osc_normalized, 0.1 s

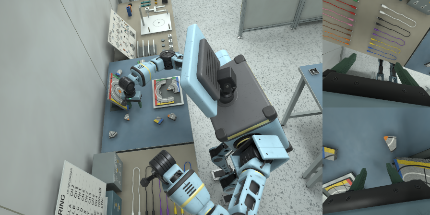R 538 -355 927, -1 0 -100, 94 -33 -1, 56. L 418 271 1172, -1 0 -100, 0 -100 0, 110. Base. Camera 372 616 2158, 1 -59 -80, -97 19 -15

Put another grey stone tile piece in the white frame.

[0.108, 0.057, -0.007, 0.002, 0.009, 0.113, -0.03, 0.000, 0.000, 0.000, 0.000, 0.000, 0.000, -1.00, 0.000, 0.000, 0.000]
